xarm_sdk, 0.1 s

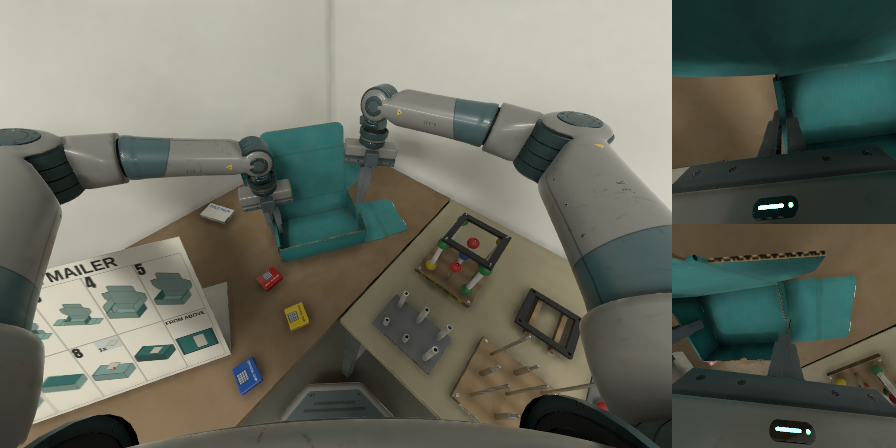R 646 -91 127, -15 11 -98, -3 -99 -11, 0. L 602 162 46, 0 0 -100, 25 -97 0, 9. Base. Head -2 50. Camera 134 -2 625, 64 -2 -77, -4 -100 0
right.set_servo_cartesian([645.7, -91.2, 126.8, -173.6, 9.1, -0.9])
right.set_gripper_position(0)
left.set_servo_cartesian([602.2, 161.7, 45.8, 179.9, 0.0, 14.4])
left.set_gripper_position(60)
base.move(0.0, 0.0, 0.0)
head.move(-2.0, 50.0)

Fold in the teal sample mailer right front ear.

right.set_servo_cartesian([669.3, -131.0, 130.0, -171.6, 8.8, 0.3])
left.set_servo_cartesian([602.4, 161.5, 44.9, 180.0, 0.3, 14.5])
left.set_gripper_position(45)
